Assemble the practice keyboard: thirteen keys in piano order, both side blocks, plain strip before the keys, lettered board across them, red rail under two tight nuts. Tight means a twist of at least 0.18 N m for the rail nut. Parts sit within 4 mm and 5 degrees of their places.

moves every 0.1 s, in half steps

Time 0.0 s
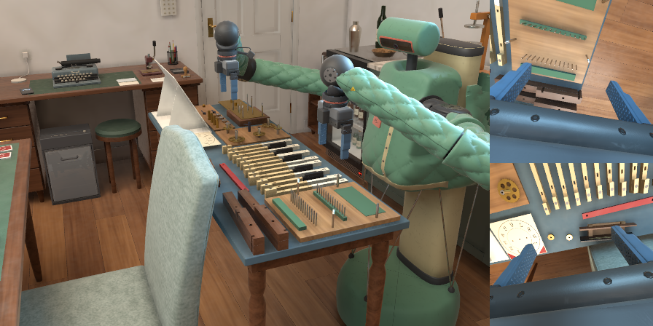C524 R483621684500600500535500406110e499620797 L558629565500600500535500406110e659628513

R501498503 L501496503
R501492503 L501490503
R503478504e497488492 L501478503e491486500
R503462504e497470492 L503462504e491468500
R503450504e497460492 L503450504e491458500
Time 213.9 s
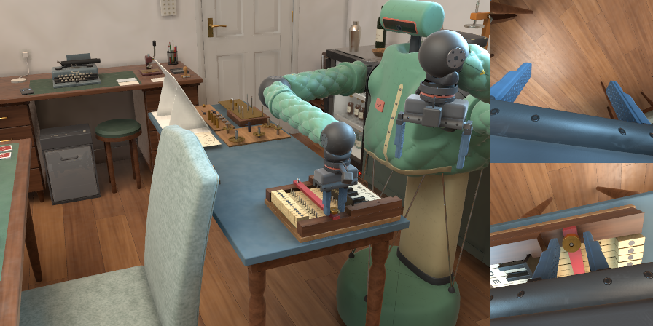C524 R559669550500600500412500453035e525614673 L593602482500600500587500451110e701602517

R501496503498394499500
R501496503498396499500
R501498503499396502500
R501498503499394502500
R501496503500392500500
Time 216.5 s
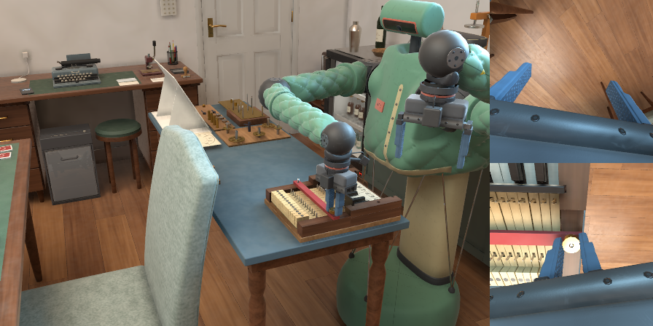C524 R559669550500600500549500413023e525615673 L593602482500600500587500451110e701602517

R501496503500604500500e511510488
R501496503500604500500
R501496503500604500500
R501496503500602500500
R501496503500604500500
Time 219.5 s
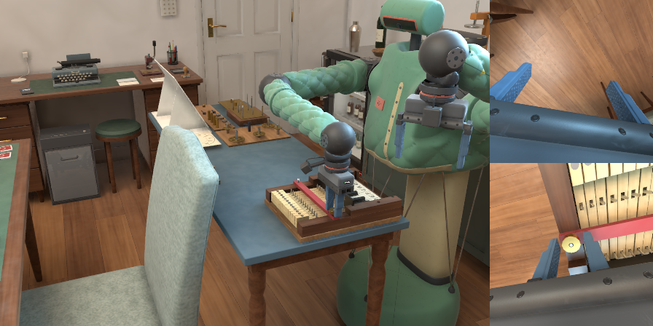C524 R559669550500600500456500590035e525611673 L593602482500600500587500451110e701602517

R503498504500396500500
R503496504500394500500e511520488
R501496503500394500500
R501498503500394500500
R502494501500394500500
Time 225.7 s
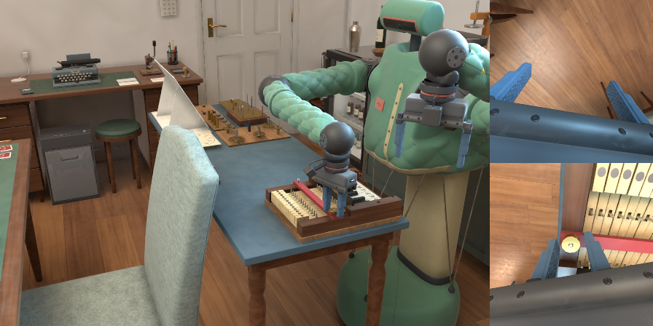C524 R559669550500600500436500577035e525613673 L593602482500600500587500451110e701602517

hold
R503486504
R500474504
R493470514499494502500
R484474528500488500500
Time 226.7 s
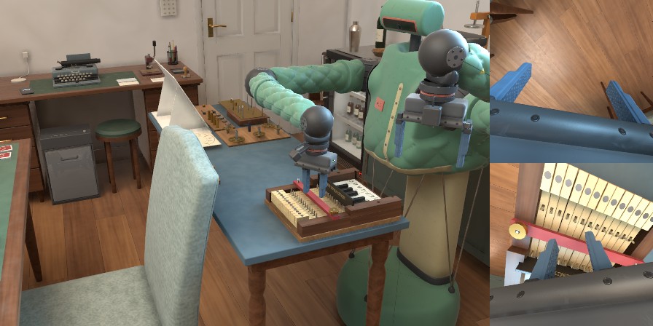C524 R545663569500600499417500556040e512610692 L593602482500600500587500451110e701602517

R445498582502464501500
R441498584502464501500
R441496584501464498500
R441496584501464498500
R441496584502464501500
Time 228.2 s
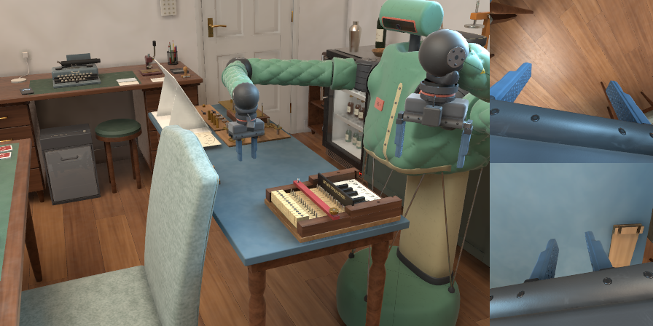C524 R497663637500600500409500458040e493615764 L593602482500600500587500451110e701602517

R442496583500466500500
R441498584502464501500
R440498586502464501500
R442496583500464500500
R442496583500464500500e510504564
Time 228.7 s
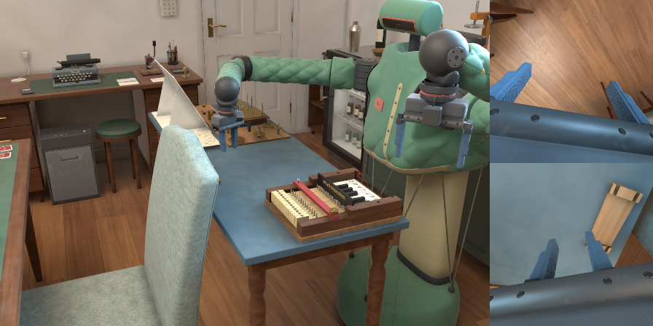C524 R482663657500600500426500433040e495617786 L593602482500600500587500451110e701602517

R441498584500464500500e512502560
R441498584500464500500
R442498583500466500500
R440496582502466501500
R441502584502464501500
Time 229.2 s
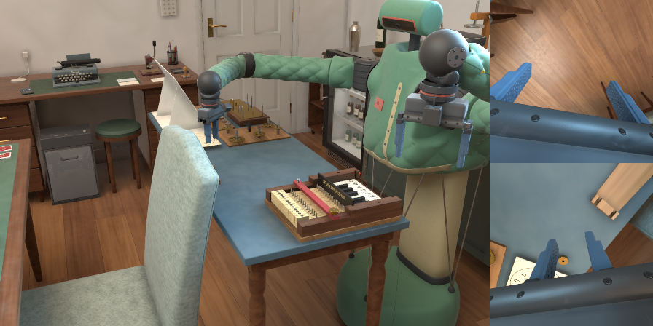C524 R464663682500600500456500410040e500617804 L593602482500600500587500451110e702602517

R445510582500464500500
R444522579500466500500
R457540563500474500500e510516525
R471554544500482500500
R485548524
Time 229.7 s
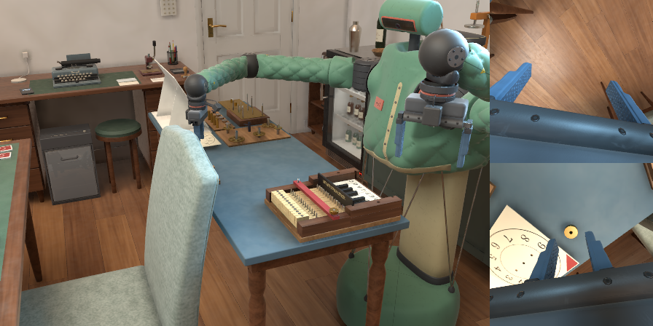C524 R452671701500600500482500402040e504621816 L593602482500600500587500451110e702602517

R495534509
R501514503
hold
R502496501499498502500
hold
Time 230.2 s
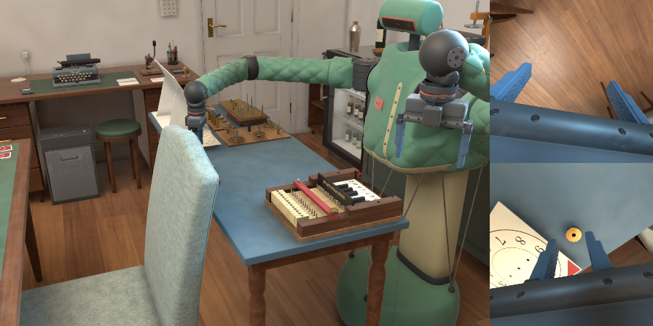C524 R451676701500600500484500401040e505623817 L593602482500600500587500451110e702602517

R501498503500500500500
hold
R498502499
R496506498
R498514499
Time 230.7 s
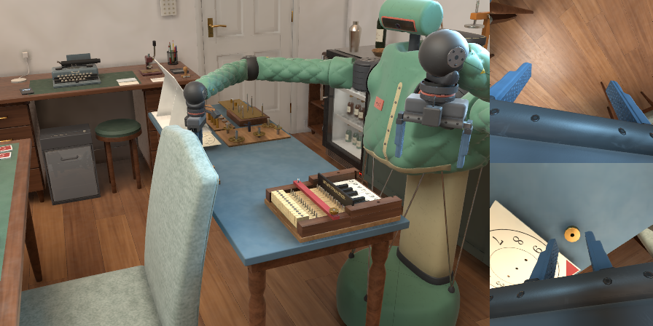C524 R450677701500600500484500401040e504624816 L593602482500600500587500451110e702602517

R500522500
R502526501
R501524503
R501518503
R501512503
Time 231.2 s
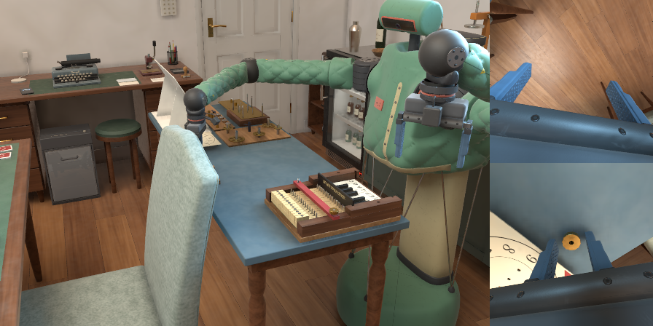C524 R450683701500600500484500401040e504626816 L593602482500600500587500451110e702602517

hold
hold
R502498501500500500460
hold
R501498503
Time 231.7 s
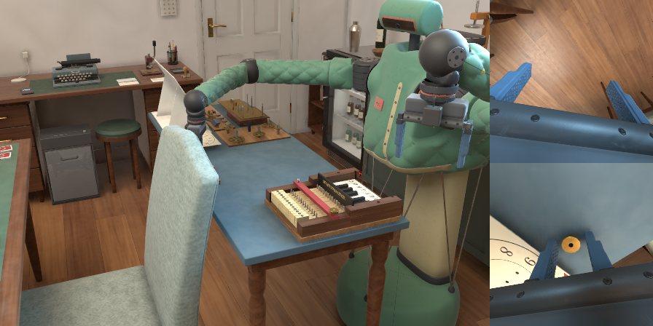C524 R450685701500600500484500401040e504627816 L593602482500600500587500451110e702602517

hold
hold
hold
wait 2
R502484501
R502468501
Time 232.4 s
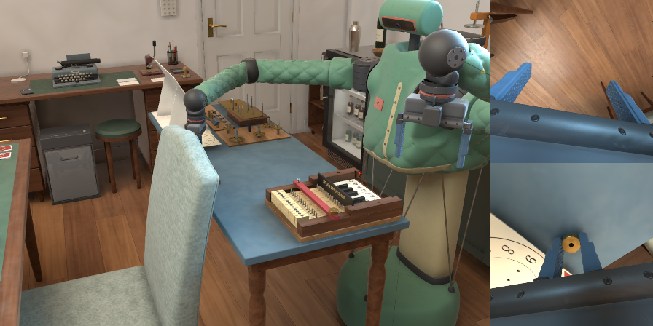C524 R450683701500600500484500401024e504627816 L593602482500600500587500451110e702602517

R506442496500496500500
R513422491500494500500
R526410475500488500500e489464474 Le489492499
R540416462500482500500e487462464
R552436446500474500500 Le487492498
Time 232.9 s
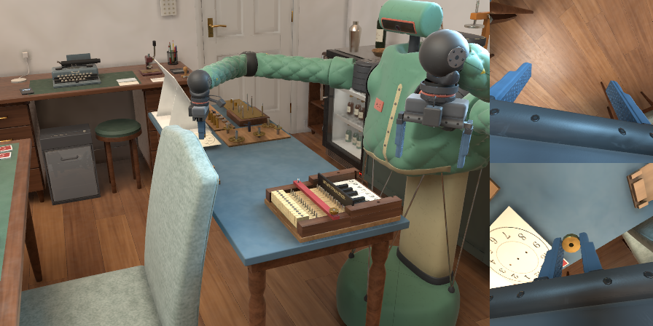C524 R455665695499600500493500400024e503618812 L593602482500600500587500451110e701603517

R563460433498468499500e481486445
R568478429498466499500e478500437
R572498429501464498500
R572494425500464500500
R572498425500464500500
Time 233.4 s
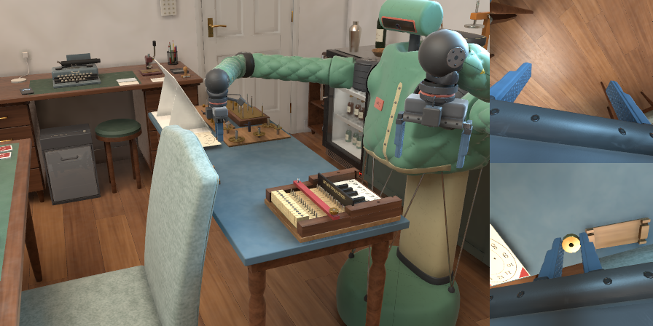C524 R473660675500600500525500403024e498616799 L593602482500600500587500451110e701602517

R575496424498464499500
R575498424498464499500
R571498426500464500500e485500418
R571498426500464500500e487498415
R572496425500466500500e490498414
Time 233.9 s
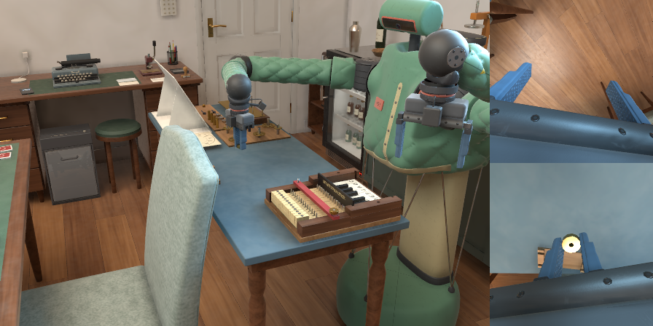C524 R495660651500600500559500419024e494615779 L593602482500600500587500451110e701602517

R574496425498466499500
R574496425498464499500
R572496425500464500500
R571498426500464500500
R571498426498464499500
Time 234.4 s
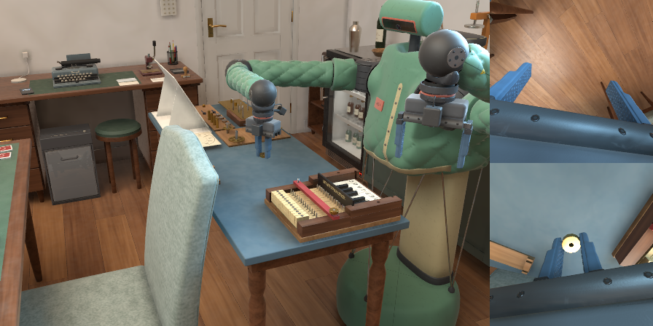C524 R514660629500600500583500444024e493615756 L593602482500600500587500451110e701603517

R570496428498466499500
R571496426500466500500
R571498426499464502500e517496401
R574502425497464501500
R565506434498468499500
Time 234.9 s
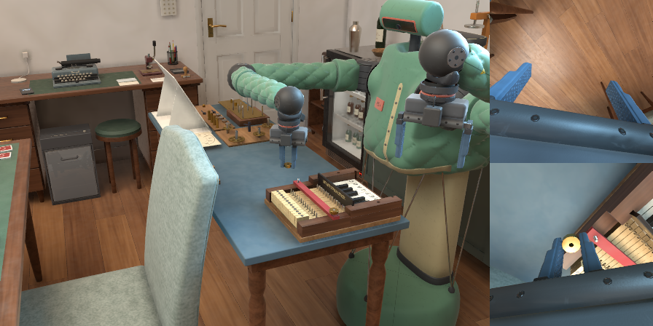C524 R533660608500600500597500474024e496614731 L593602482500600500587500451110e701602517

R551512448500474500500
R532516469500484500500
R515518488
R504510500498498499500
hold
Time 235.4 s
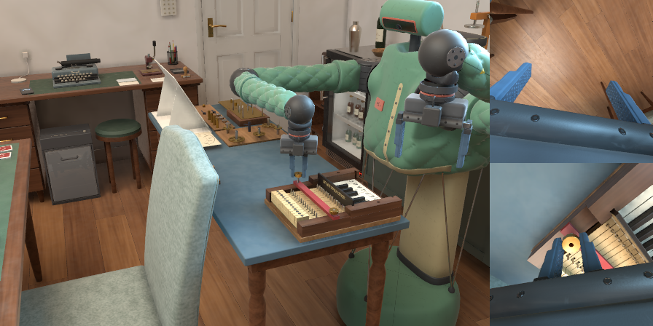C524 R539665602500600500599500484024e498617722 L593602482500600500587500451110e701602517

hold
hold
hold
R501498503
R502502501
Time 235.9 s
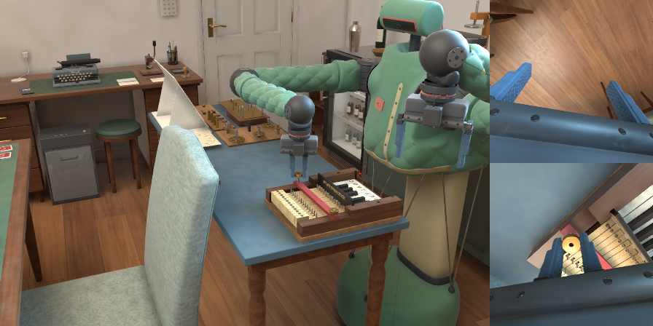C524 R539665602500600500599500484024e498617722 L593602482500600500587500451110e701602517

R502504501
R501506503
R501508503
R501508503
R501508503
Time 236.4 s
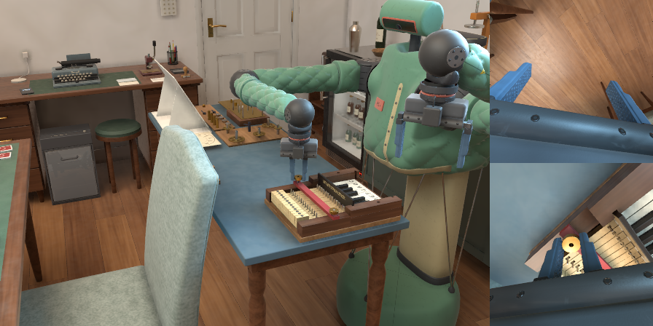C524 R539667602500600500599500484024e498618722 L593602482500600500587500451110e701602517

R501506503
R501502503
hold
hold
R501500503499546502500
R501500503499592502500
